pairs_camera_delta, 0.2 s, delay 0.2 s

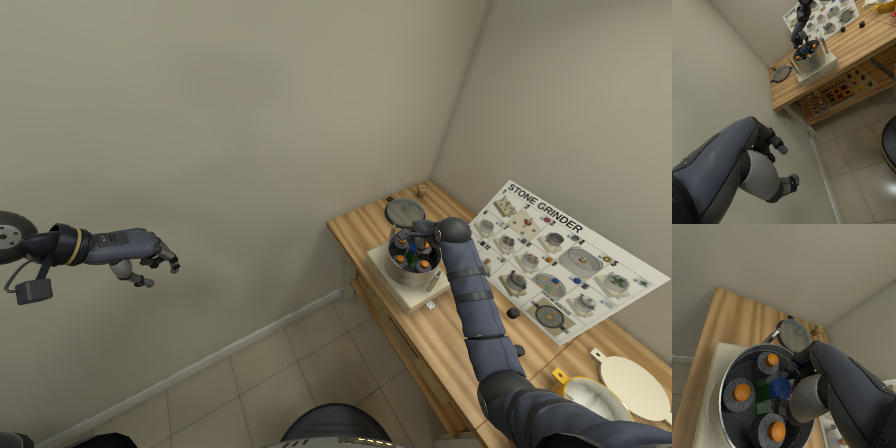R 241 71 771, 0 66 75, -2 -75 66, 14, tips 13 25 125, 17 66 125, 7 44 72, -10 41 64, -21 41 58. L -360 105 515, 1 66 75, -77 49 -42, 19, tips 15 -23 124, 15 -71 125, 6 -43 74, -10 -41 66, -21 -39 60. Base. Head 0 49. Camera 788, 0 -66 -75

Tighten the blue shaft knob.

R: position x=+0 y=+0 z=-1 rotation rx=-0.1 ry=+0.1 rz=+0.0 grip=+7 thumb thumb_x=+2 thumb_y=-5 thumb_z=+0 index index_x=-1 index_y=+6 index_z=+0 middle middle_x=+0 middle_y=+0 middle_z=-1 ring ring_x=+0 ring_y=+0 ring_z=+0 little little_x=+0 little_y=+0 little_z=+0 | L: position x=+0 y=+0 z=+0 grip=-1 thumb thumb_x=+0 thumb_y=+0 thumb_z=+0 index index_x=+0 index_y=+0 index_z=+0 middle middle_x=+0 middle_y=+0 middle_z=+0 ring ring_x=+0 ring_y=+0 ring_z=+0 little little_x=+0 little_y=+0 little_z=+0 | base forward=+0 left=+0 turn_left=+0.0 | head pan=-0.1 tilt=-0.1
